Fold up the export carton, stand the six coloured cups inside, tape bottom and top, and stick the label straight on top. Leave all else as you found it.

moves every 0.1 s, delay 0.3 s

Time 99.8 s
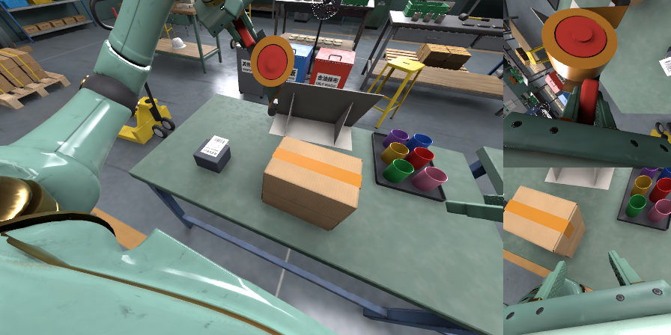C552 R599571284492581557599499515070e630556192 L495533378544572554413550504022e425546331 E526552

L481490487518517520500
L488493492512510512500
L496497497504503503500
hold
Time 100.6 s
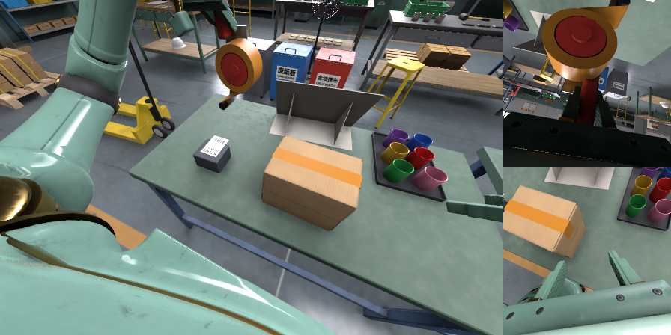C552 R599571284492581557599499515070e630556192 L486527372537567564410508544022e418545329 E526552

B494473500
B492465499
B491461499
B491461500
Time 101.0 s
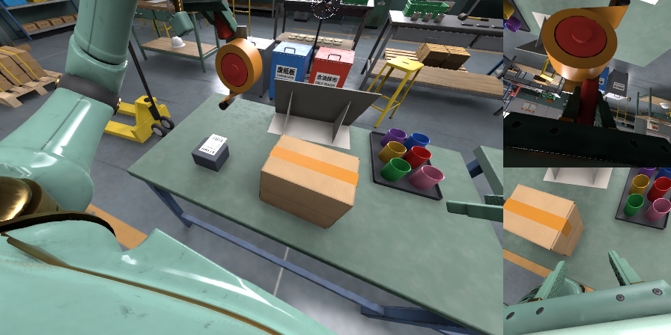C552 R599571284492582557599499515070e629556193 L486527372538567564410508544022e418545329 E526552

B492463500
B494471500
B496481500
B498491500
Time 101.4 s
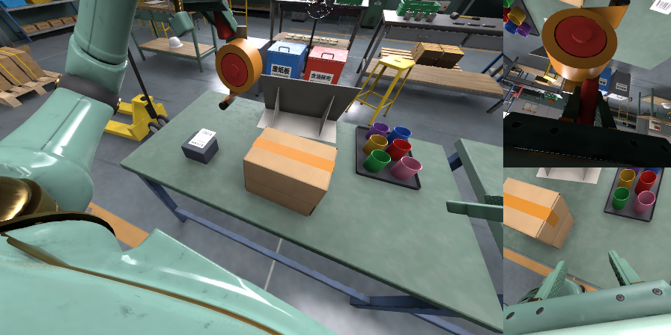C552 R599571284492581557599499515070e629556193 L486527372537567565410508544022e418545329 E526552

hold
hold
hold
hold
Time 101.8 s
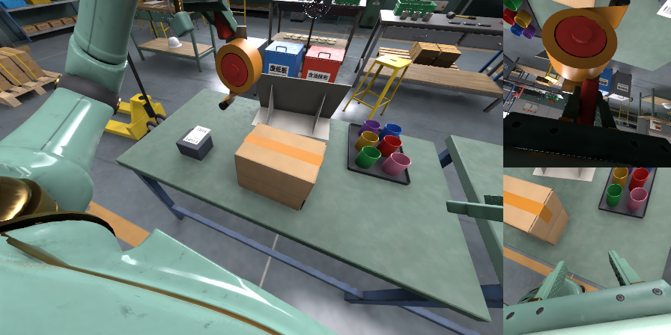C552 R599571284492581558599499515070e629556193 L486527372537567565410508544022e418545329 E526552

hold
hold
R492493526501506507540 L498497501
R483487553503511513500 L498495502
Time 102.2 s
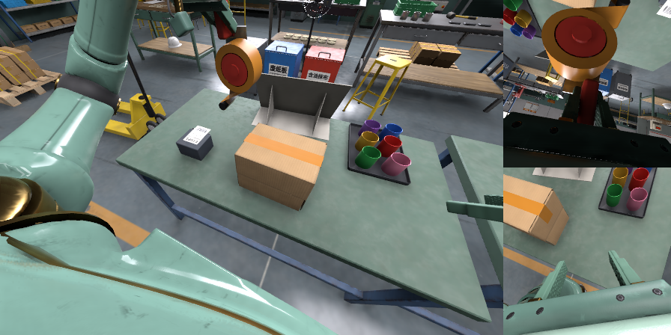C552 R599571284492581557599499515070e629556193 L486527372537567564410508544022e418545329 E526552

R474488562502511512500 L498497503
R467491558501509510500
R459494554501508507500e479508568
R455498549502506504500e473507563
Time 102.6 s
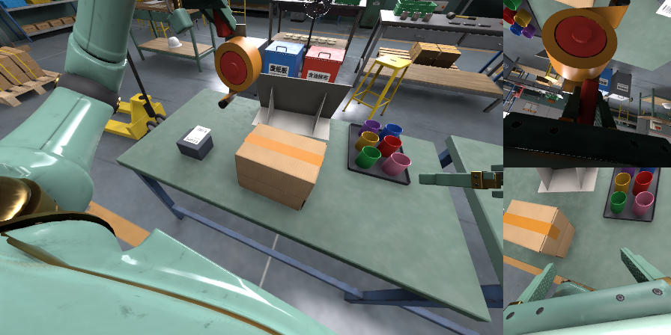C552 R594568299488579560599511505110e629560207 L485526373537567564410508544022e418544329 E526552

R451503546502505502500e469506556
R449507543503504500500e465506550
R448510537504502498500e463508543
R447513533505502496500e461510538
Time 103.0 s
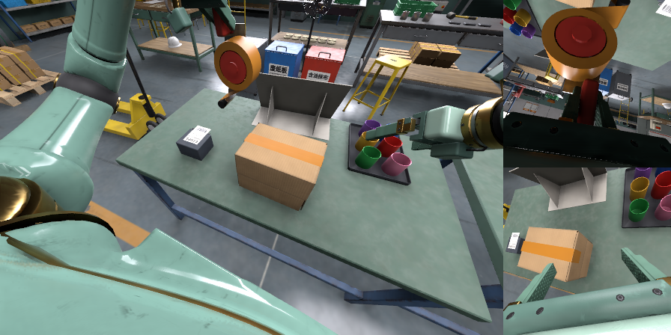C552 R575566322487578562598521495110e620563237 L485526373537567565410508543022e418544329 E526552

R446516530507501494500e458512532
R445518529508500493500
R444521525510500493500
R442523522512499492500
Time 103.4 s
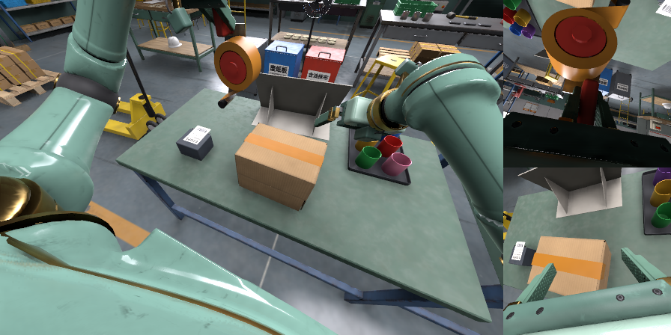C552 R550573340494574567598516492110e599567260 L485526373537567564410508543022e418544329 E526552

R441524518514497491500
R444523514514496491500e462511510
R466513507510498494500
R488504501
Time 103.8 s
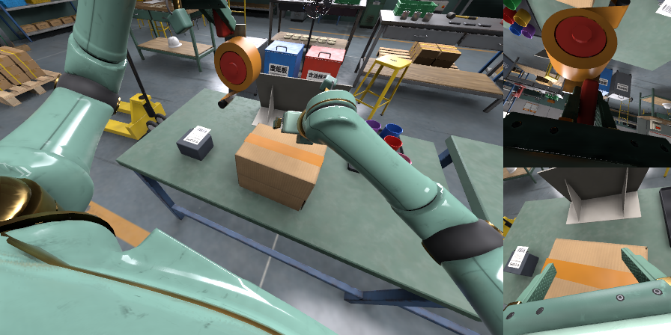C552 R528582350500564576600506494110e584572267 L485526373537567564410508544022e418544329 E526552

R499500498501499500500
hold
hold
hold
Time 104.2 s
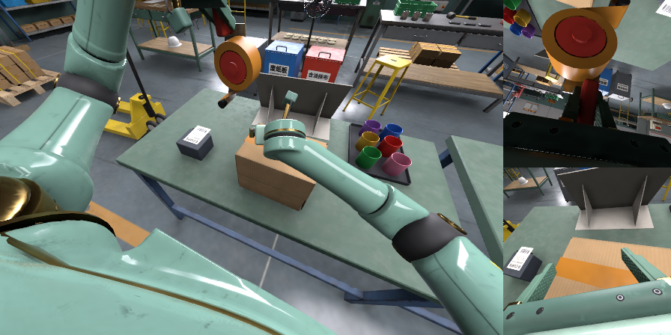C552 R516587353503555583600499497110e573575269 L485526373537567564410508544022e418544329 E526552

R500500499
R501500499
hold
hold
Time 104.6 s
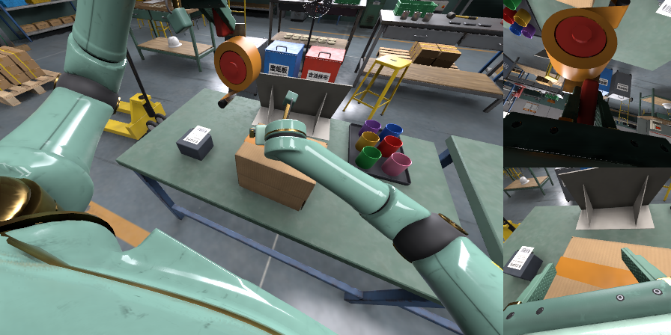C552 R516587353502555583600499498110e574575269 L485526373537567564410508544022e418544329 E526552

hold
R501514498500500500480 L520500488
R502528498500499500500 L541503478501500501500
R502526498 L551504475
R501518499 L552505475501500501500e539491509
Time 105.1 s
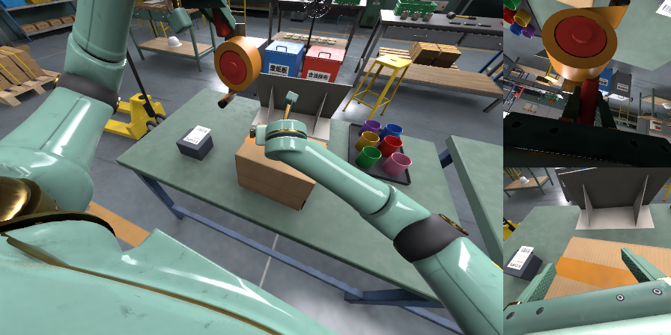C552 R516587353502555583600499498109e574575269 L486526372537567565410508543022e419544329 E526552

R499513499 L549505474501500501500
R499510499501500500500e501501498 L548504474500500501500
R500507499502500500500 L548503474500501501500
R500506498503500500500 L548503475501501502500
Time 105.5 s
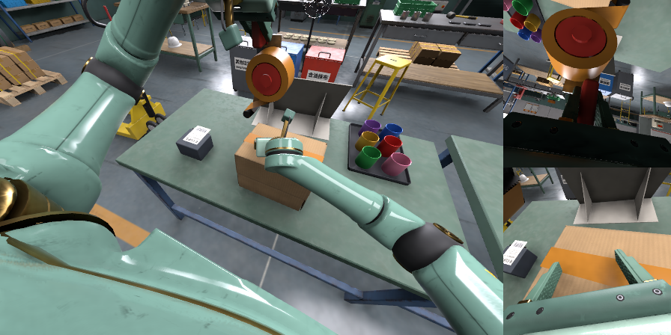C552 R516599352502555583600499498090e575579266 L511529361535566566410505543022e436539333 E526552

L548502476501500502500e546488496
L548502477
L547504477500500501500
L547507477501500501500
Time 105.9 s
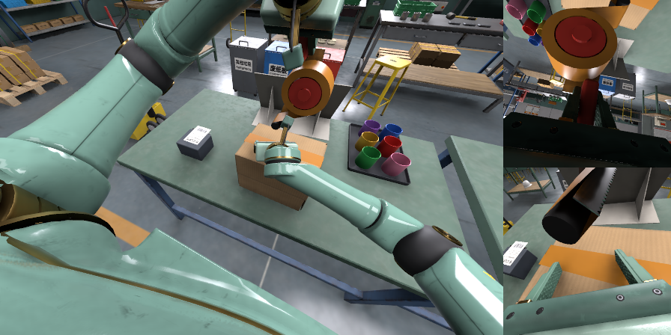C552 R516600353502551586600499498090e575580266 L530531352533567567410502543022e450534334 E526552

L548511476501501501500e547503483
L547515477500501501500
L547517478500501501500
L544518479501501501500
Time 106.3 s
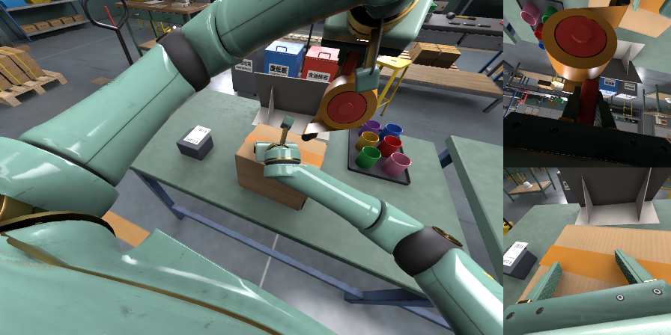C552 R516600353502551586600499498090e575580266 L554535340531566568410499543022e476530328 E526552

L534527483
L522534488500500501500
L510523495
hold
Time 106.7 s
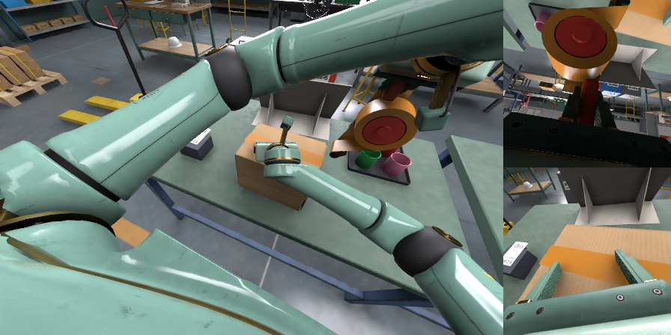C552 R516600353502551586600499498090e575580266 L572545331530566569410497543022e493534318 E526552

hold
hold
hold
L500499500
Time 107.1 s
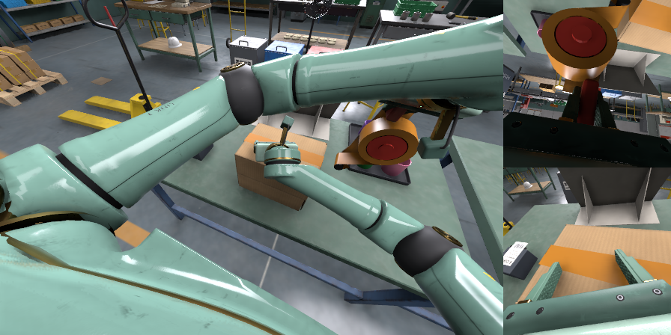C552 R516600353502551586600499498090e575580266 L575551330530566569410496543022e495537317 E526552

hold
L501499501
hold
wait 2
L494520502500501500500
